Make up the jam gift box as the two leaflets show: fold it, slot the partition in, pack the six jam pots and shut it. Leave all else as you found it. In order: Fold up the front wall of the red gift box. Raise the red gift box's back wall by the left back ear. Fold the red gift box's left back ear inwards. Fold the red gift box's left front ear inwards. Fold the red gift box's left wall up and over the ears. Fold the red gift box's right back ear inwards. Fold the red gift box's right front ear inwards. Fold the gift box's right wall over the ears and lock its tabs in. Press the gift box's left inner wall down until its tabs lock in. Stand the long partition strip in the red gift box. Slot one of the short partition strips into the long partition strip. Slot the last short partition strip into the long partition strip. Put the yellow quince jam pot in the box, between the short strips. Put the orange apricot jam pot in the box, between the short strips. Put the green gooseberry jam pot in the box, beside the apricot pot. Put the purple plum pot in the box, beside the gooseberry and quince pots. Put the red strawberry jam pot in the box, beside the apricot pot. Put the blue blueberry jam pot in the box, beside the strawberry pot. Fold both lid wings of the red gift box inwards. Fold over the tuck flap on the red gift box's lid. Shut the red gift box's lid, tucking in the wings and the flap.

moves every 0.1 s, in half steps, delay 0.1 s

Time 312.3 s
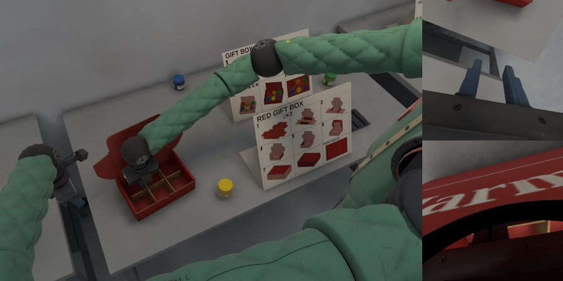C552 R450765397500600500582500557003e554665456 L412721360511599508557500418032e450608251

R502506501
hold
R504496500500500500500
hold
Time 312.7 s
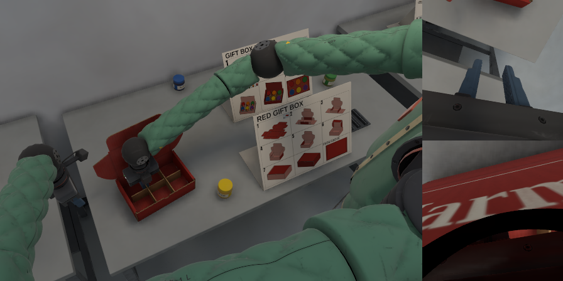C552 R450766397500600500582500557003e554666456 L412721360511599508557500418032e450608251

R502496501
hold
hold
hold
R503496499500500500518
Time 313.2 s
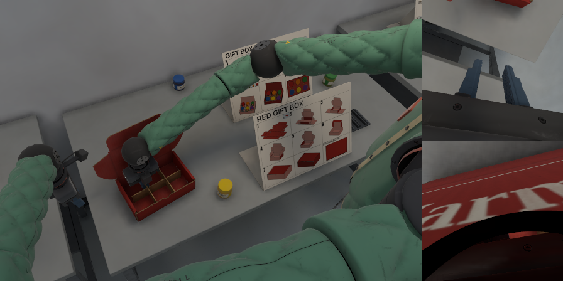C552 R450766397501600500582500557003e554666456 L412721360511599508557500418032e450608251

hold
hold
hold
hold
R502492501
